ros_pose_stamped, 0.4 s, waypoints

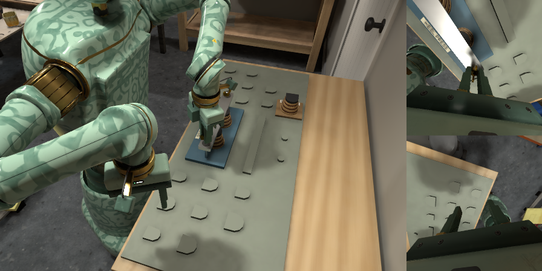R 398 -390 162, 0 0 -100, -87 -49 0, 60. L 438 -116 111, 0 0 -100, 69 -73 0, 15. Base. Camera 613 -673 686, -22 68 -70, 95 31 0
right_pose: {position: {x: 0.3979, y: -0.3904, z: 0.1622}, orientation: {x: -0.864, y: 0.503, z: -0.001, w: 0.001}}
right_gripper: {position: 0.0596}
left_pose: {position: {x: 0.4378, y: -0.1156, z: 0.1109}, orientation: {x: -0.929, y: -0.370, z: 0.000, w: 0.000}}
left_gripper: {position: 0.0148}
base: {forward: 0.0000, left: 0.0000, turn_left: 0.000}

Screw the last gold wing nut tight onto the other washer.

right_pose: {position: {x: 0.3979, y: -0.3902, z: 0.1621}, orientation: {x: -0.864, y: 0.503, z: -0.001, w: 0.000}}
left_pose: {position: {x: 0.4381, y: -0.1161, z: 0.1073}, orientation: {x: -0.929, y: -0.370, z: 0.000, w: 0.001}}
left_gripper: {position: 0.0071}
base: {forward: 0.0000, left: 0.0001, turn_left: 0.000}
